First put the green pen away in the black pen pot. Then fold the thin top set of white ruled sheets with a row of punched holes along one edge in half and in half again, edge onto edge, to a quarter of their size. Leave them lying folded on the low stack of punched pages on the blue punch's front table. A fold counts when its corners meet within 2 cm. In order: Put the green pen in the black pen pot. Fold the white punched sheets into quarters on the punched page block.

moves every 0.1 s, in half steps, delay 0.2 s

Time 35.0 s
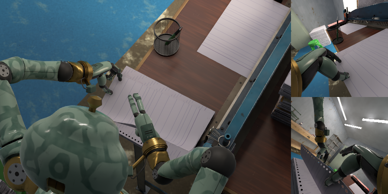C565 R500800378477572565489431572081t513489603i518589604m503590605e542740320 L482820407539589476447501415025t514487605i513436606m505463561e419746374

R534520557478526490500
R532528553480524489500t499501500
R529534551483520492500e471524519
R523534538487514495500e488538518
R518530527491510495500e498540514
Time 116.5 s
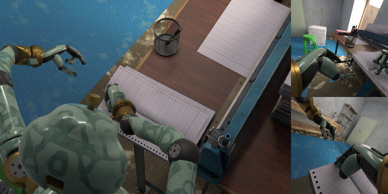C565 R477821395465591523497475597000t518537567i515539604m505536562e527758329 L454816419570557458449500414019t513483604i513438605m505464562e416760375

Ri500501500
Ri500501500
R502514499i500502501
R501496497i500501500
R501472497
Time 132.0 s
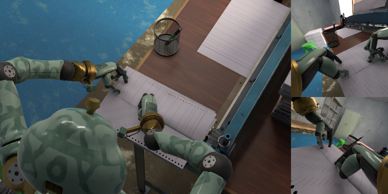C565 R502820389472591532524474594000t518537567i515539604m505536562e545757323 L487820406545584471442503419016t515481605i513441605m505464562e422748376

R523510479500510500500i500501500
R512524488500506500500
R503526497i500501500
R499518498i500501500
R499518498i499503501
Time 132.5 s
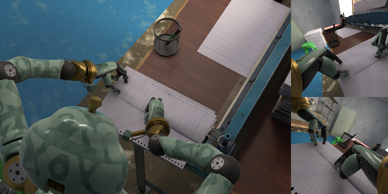C565 R507821386475590535530473592000t518537567i515538604m505536562e548758321 L487820406545585471442503419016t515481605i513441605m505464562e422748376

Ri499503501
Li500501500
hold
hold
Ri499503501
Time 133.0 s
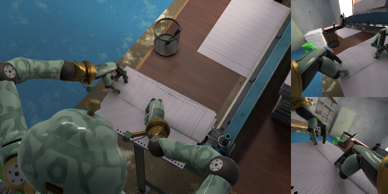C565 R507821385475590535530473591000t518537567i515538604m505536562e548758321 L487820405545585471442503419016t515480604i513440606m505464562e422749376

Ri499504501
hold
Ri499504501
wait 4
Ri499505501
hold
R500506500 L500496500
R502492499 L502482499
R514474496i499506501 L512470492500498500500
R527460488501502502500 L525462478500498500500t499499500
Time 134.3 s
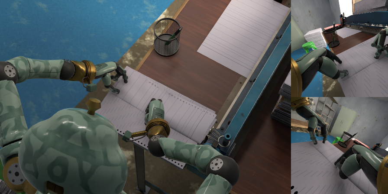C565 R507820386475591534530474592000t518537567i515539604m505536562e548757321 L487819406544585471442502419015t513480604i513440606m505464562e422746375

R553468476502504505500e542484466 L548472461498498501500t500503500i500498500m500500501
R577486472501504508500i500502501e557498451 L568490450499496503500
R573508476501504506500i500501500e547514457 L562512457499496503500
R548526485500504504500i500499500e525528478 L541526473498498501500
R522534495e508530494 L517532488e507548510
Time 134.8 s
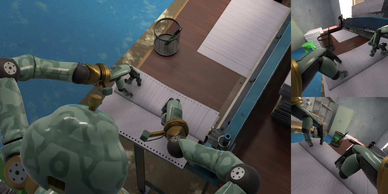C565 R522815381471589536534475591000t518537567i514542605m505536562e560753311 L500815398543585471444501417019t513482604i513439606m505464562e424747376

R504532498e499528503 L501532497499498498500e498542505
R495522498e496520506 L493522499
R491510500 L490510498
R482510504500498500500 L481508502t499500500
R471510509 L471508509
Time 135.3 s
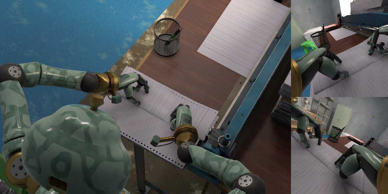C565 R525820381471589536535475590000t518537567i514541605m505536562e561759310 L502820396545585471445501416019t514482604i514438606m505464562e424755377

R464510512498498501500 L465508511498496501500t498501500
R461510515 L462508513i498501499
R458510514498496501500 L459508512
R458510514 L459508512501498502500
R458510514 L459506512501496502500t498501500
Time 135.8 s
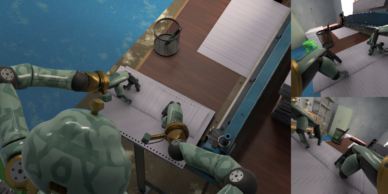C565 R517820384470589536534475591000t518537567i515540604m505536562e556759315 L493820399545584472446501416019t514483604i513438605m505464562e419753375

R459510512498498501500 L460506513
R461510511500496500500 L462506513i499500501
R467510510 L467506510499496503500t497500501
R476512506 L476504506
L486502504
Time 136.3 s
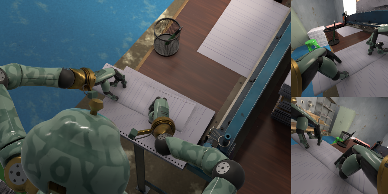C565 R508820387469588536532474591000t518537567i514540604m505536562e550760320 L484820401546585473448501414020t513484604i513439605m505464562e415750373

L491486504498500496500t497500500i499499500
R493514499 L488468508497500493500
L469466518493500490500
Ri500502501 L444474531489500485500t501500500i501500500
L425484544487500480500t502500500
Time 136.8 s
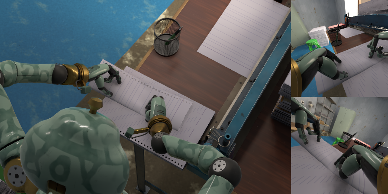C565 R507820388469588536532474591000t518537567i515539604m505536562e549760320 L480815404550582471449500414020t510483605i512438606m505464562e415744372

Ri500502501 L417496550488500477500
L418514547485500476500
L426530541485500476500
Ri499502501 L446540531488500479500
L467540519491498484500
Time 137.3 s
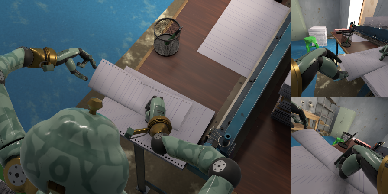C565 R507821388469588536532474591000t518537567i515540604m505536562e549760320 L459815416566564460448500414020t512483605i513438606m505464562e415754374

L485526506
Ri499503501 L496510500499500498500
hold
hold
Ri499503501
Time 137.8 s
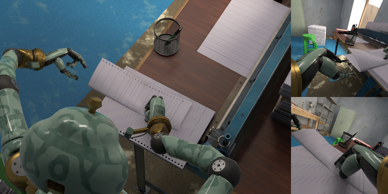C565 R506820388469588536532474591000t518537567i514540605m505536562e549760320 L455820418570557458448500414020t512483605i513438606m505464562e418766375

hold
L501500502
L502502504
hold
L500500500
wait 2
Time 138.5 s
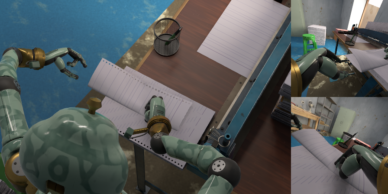C565 R506820388469588536532474591000t518537567i514540605m505536562e549760320 L455821419570558458449500414020t512483605i513438606m505464562e419767375

L503512497500498500500
L508528494
Ri499504501 L517542488500496500500
L525550482502496499500
L540540476
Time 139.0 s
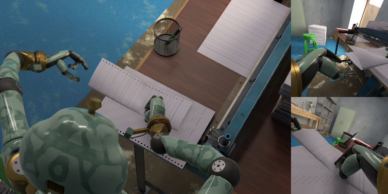C565 R506820388469588536532474591000t518537567i514540605m505536562e549760320 L457826418571557459450500413020t512483605i513438606m505464562e420770375

L552524470500498500500
Ri499505502 L559510465
L559500465e505472506
L547486473
R497514499 L533472481
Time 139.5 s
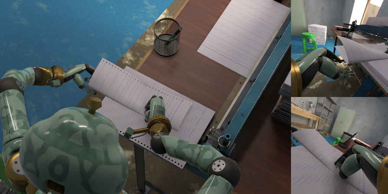C565 R506820388469588536532474591000t518537567i514540605m505536562e549760320 L471832410572557461452501412020t512483605i513438606m505464562e421767376

L517458488
L508448494t501500499
Ri499504501 L510444493
L512444492
Ri499503501 L517444490
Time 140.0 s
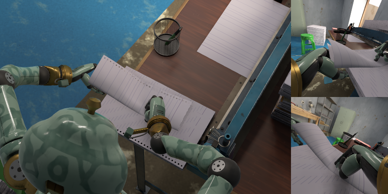C565 R506820388469588536532474591000t518537567i514540604m505536562e549760320 L476820407572557461452501413019t513483604i513438606m505464562e416756375

Ri499504501 L524444485
L532448479
L540454476
Ri499503501 L544460476
Ri499503501 L542470477
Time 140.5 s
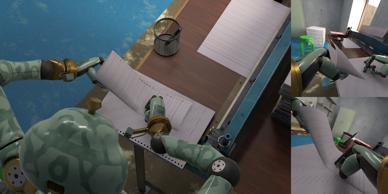C565 R506820388469588536532474591000t518537567i514541604m505536562e549760320 L483806403572557461452500412020t513483604i513438606m505464562e413746371

L531480482
L518490487
Ri500501500 L508496494e507494501
Ri500500499
Ri500499499
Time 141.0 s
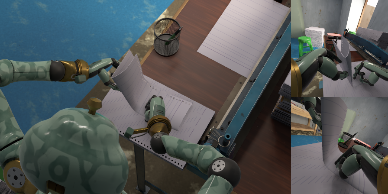C565 R506820388469588536532474591000t518537567i514541604m505536562e549760320 L490801399572557460452500413020t513483604i513438606m505464562e414743371

Ri500499500
Ri500498500
Ri501494498
Ri501494498
Ri501492497 L503500497
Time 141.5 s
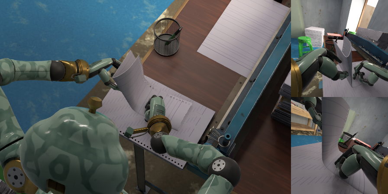C565 R507821388469588536532474591000t518537567i515540604m505536562e549760320 L490801399572557460451500413020t513483604i513438606m505464562e414743371

Ri502491496 L508498494
Ri502491496 L513496490
R497510493i502491496 L523494483
R499504492497498499500 L531494477
R503490492i501495497 L531496477
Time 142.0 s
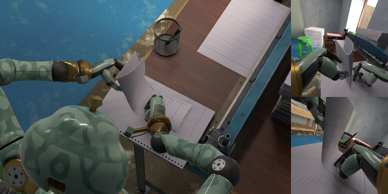C565 R506821388469588536532474591000t518537567i516532601m505536562e549760320 L493800397572557460451500413020t513483604i513438606m505464562e414744371

R511472491498502496500i501496497 L531500477
R529462483498506490500i500502501 L528504479
R550464474497508484500i498508504 L522506481500500500500
R567474468495510478500i498510505e519460478 L523508479500502500500
R579484465493512475500i498508504e520466476 L522508481
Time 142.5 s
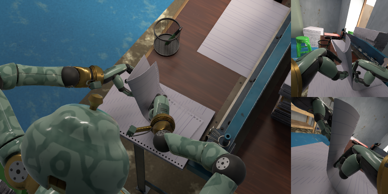C565 R513814385477591534533474591000t518537567i516532601m505536562e552751318 L501801393571557460451500413020t513483604i513438606m505464562e412753372

R584490463492514473500e517466475 L519508485
R582490463494514472500e512470477 L519510485500498500500
R569490469494510476500e509476481 L525514482499498498500
R552492475494508481500 L529520481498500496500
R530496484497506488500 L532528479498500495500
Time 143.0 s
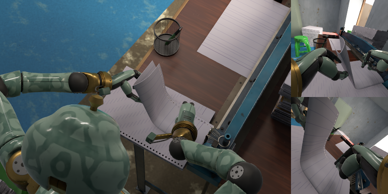C565 R535810376502595530536471589000t518537567i514540605m505536562e557742310 L507803390572557460451500413020t513483604i513438606m505464562e413764373

R512500492 L533534476497500493500
R505500496499502498500 L530536478497500493500
L527536482497500493500
L523534483t500500501
L518530486499498498500
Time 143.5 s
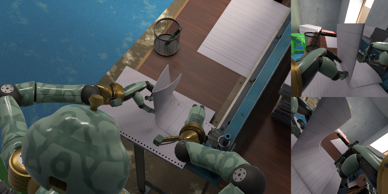C565 R539810374509596528537471588000t518537567i514540605m505536562e557740309 L515812385575551458451500413019t513483604i513438606m505464562e419777373

L513520490t499500501
L508514492500500500500
Lt497500500
Lt496500499i499500499
hold
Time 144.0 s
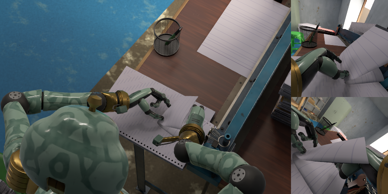C565 R539810374509596528537471588000t518537567i514540605m505536562e557740309 L518816383576550458451500413019t515483605i513438606m505464562e421782372

Lt495500499i499501499
hold
hold
R500500496 Lt498501500
Lt499502501i500500501
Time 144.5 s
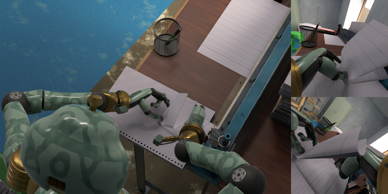C565 R539810374509596528537471588000t518537567i514540605m505536562e557740309 L518817383576550458451500413018t511482604i512439605m505464562e421782372

R498500495 L500500496t500502501
hold
Lt501501500i501500500
R501500497
Lt501501500
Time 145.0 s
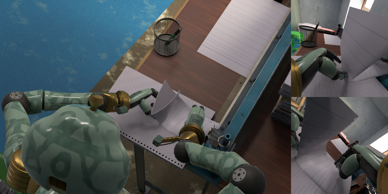C565 R539810374509596528537471588000t518537567i514540605m505536562e557740309 L518817383576550458451500413019t511483605i512438606m505464562e421782372

Lt502501500
hold
hold
hold
hold
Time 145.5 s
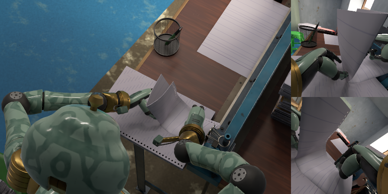C565 R539810374509596528537471588000t518537567i514540605m505536562e557740309 L518817383575550458451500413020t513483604i513438605m505464562e421782372

hold
hold
hold
hold
hold
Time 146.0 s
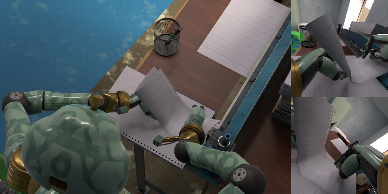C565 R539810374509596528537471588000t518537567i514540605m505536562e557740309 L518817383576550458451500413020t513483604i513438605m505464562e421783372

Lt501500501
hold
hold
hold
R487504490501498502500
R472510486500498504500
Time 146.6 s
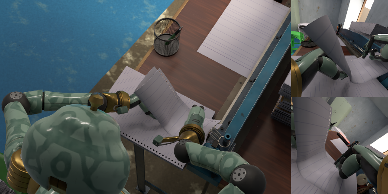C565 R539810374509596528537471588000t518537567i514540605m505536562e557740309 L518817383576550458451500413020t513484605i513438605m505464562e421783372

R468520486499498507500 Lt500500499
R470532487
R483538492499500503500
R494538496497500503500
R499528498 L498498496t500499500
